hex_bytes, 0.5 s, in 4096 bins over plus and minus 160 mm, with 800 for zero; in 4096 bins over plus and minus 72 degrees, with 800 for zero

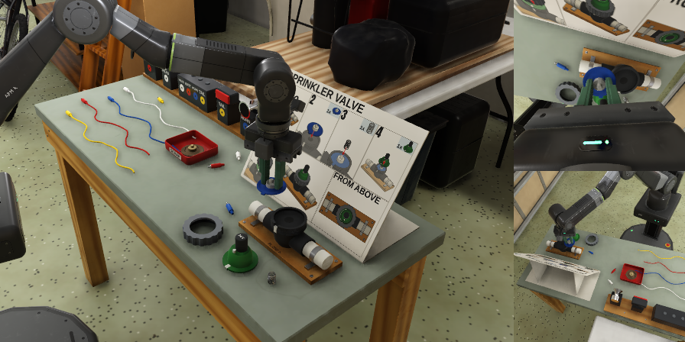R 33 636 934, 0 100 0, 84 0 -54, 23. Camera 770, 0 55 84, 100 0 0

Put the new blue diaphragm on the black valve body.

6E2ABA8A07F78049BDD7D
